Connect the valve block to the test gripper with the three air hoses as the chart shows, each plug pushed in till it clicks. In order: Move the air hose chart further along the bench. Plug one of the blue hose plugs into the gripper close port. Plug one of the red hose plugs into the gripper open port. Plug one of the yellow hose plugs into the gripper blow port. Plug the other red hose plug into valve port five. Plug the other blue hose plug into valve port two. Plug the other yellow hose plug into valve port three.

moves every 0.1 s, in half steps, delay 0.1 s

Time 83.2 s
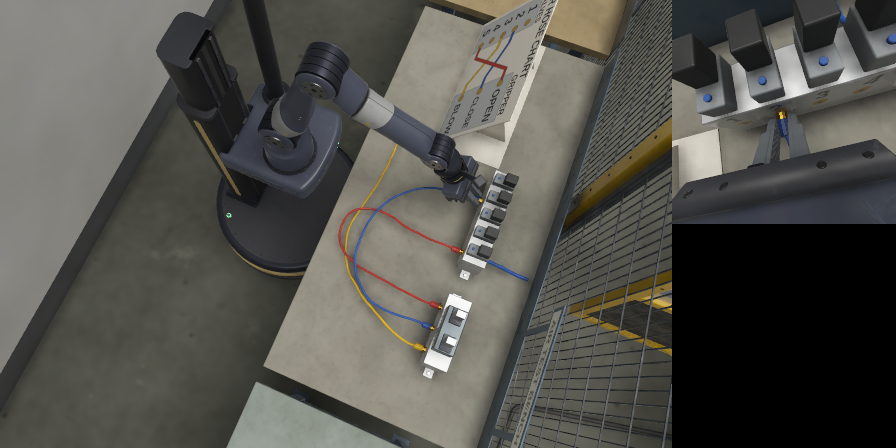C574 R584849371555580476460500408013e486755411

R500496500
R503496498500500500510
R505496497500500500509
R502500499
hold
R498496501
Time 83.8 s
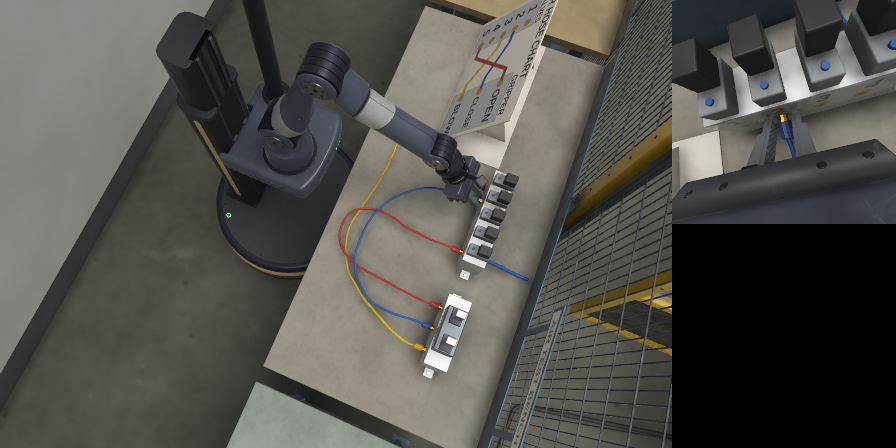C574 R585849371555580476460500408022e486755410

R491482504
R481466508
R466448520500492500500
R451442538500482500500
R433456561500462500500
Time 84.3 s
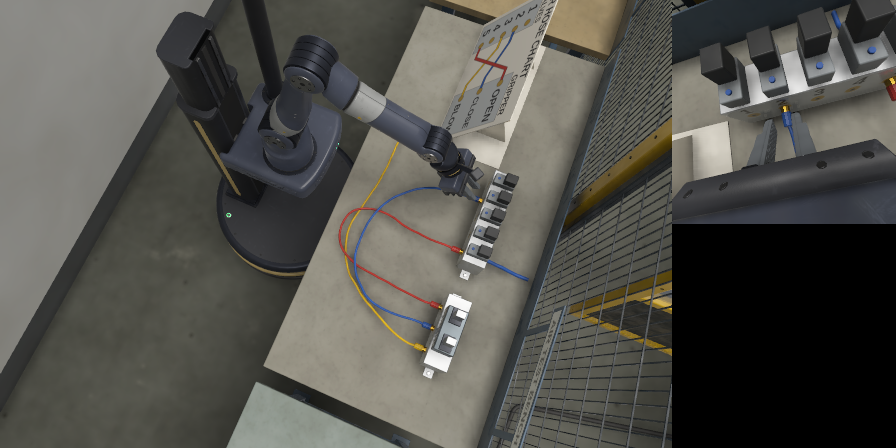C574 R580840374556580478464500407022e480753413

R423478583500444500500
R419492592502434499500
R422498595503432501500
R425506593503430501500
R431512587500432500500
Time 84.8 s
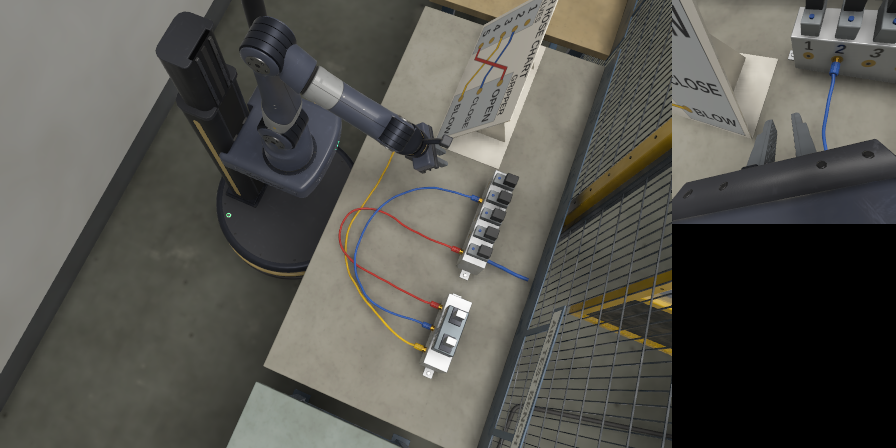C574 R560836397559580510517500401022e458749421

R438520584500432500500
R443524581501432502500
R449526572503436501500
R458524559503446501500
R466520547501458502500
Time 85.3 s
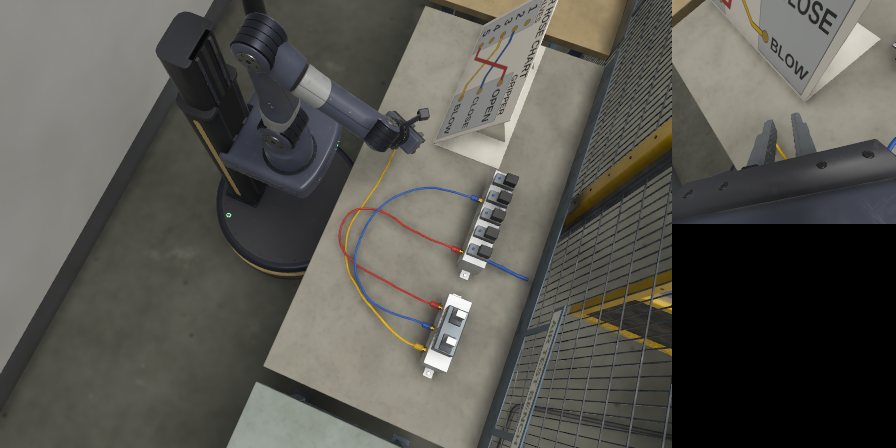C574 R543842419542580544573499431022e454749423

R475514531501470502500
R487508513
R495502503500496500500
R500500500
hold
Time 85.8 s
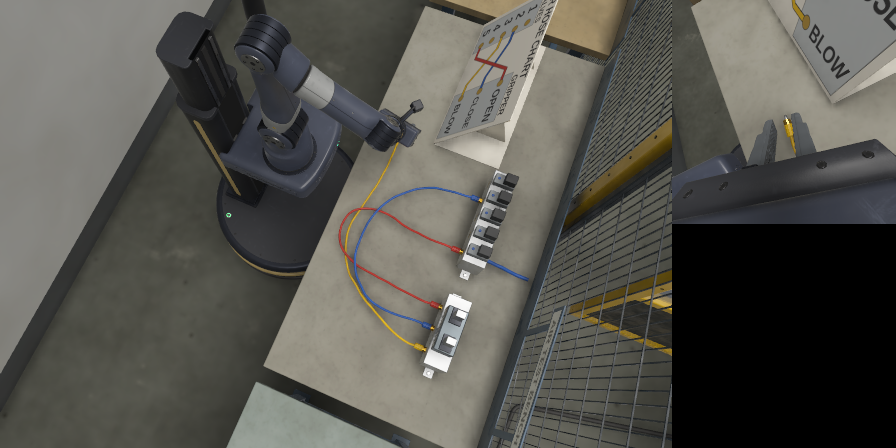C574 R540844424535580549581500442022e455749423

R500502500
R499516498500498500500
R497534499500494500500
R497546499501494502500
R497550499501494502500
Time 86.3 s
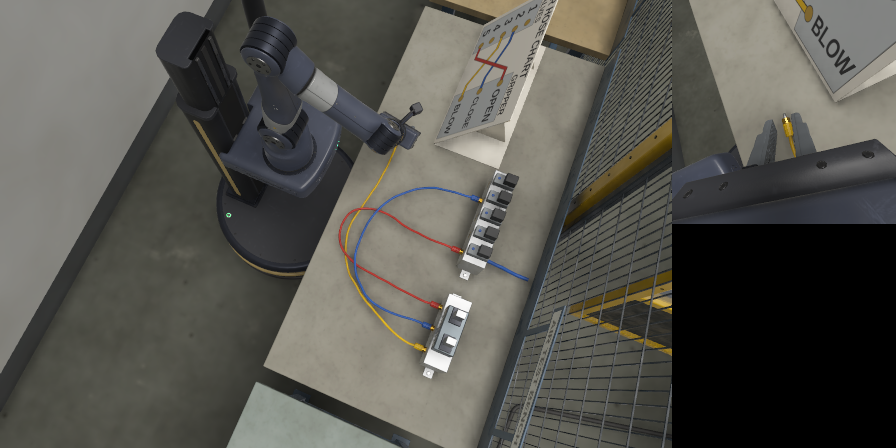C574 R540850424533580550583500444022e460749420

R498548501
R498538501
R497524499
R499514498
hold
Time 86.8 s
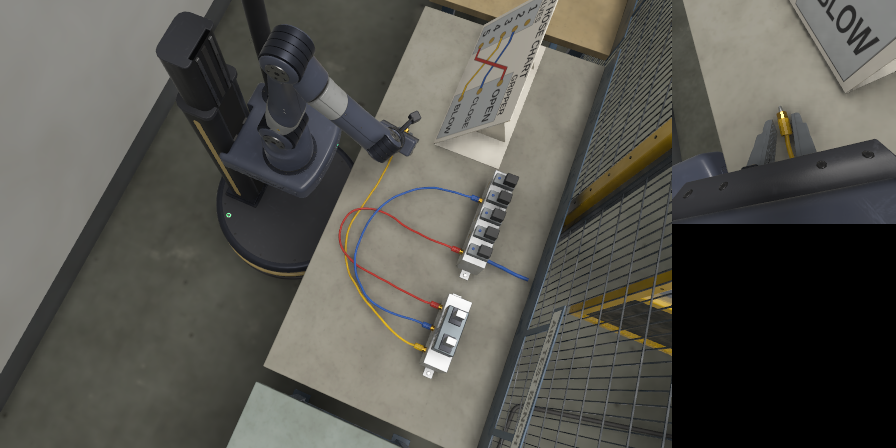C574 R540859424532580551584501446022e468750417

hold
R500500500500500500478
hold
hold
hold
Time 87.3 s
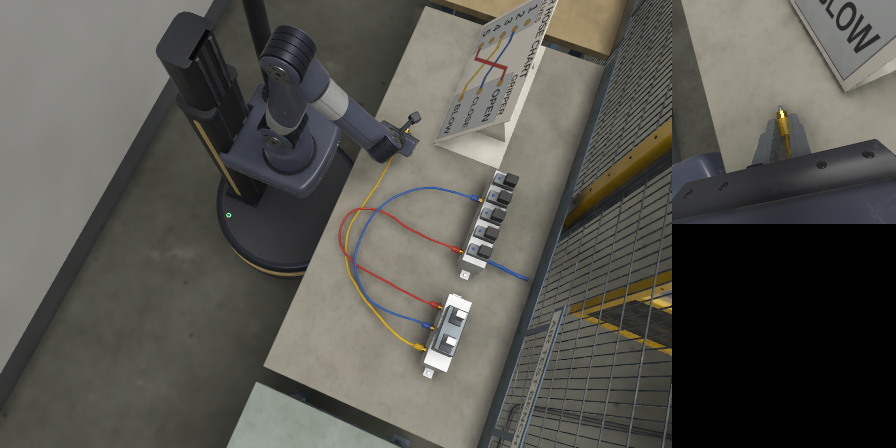C574 R540860424532580551584501446013e468750417

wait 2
R499484498500502500500
R499466498500506500500
R502444492500512500500
R507430481500522500500
R514436457499540498500
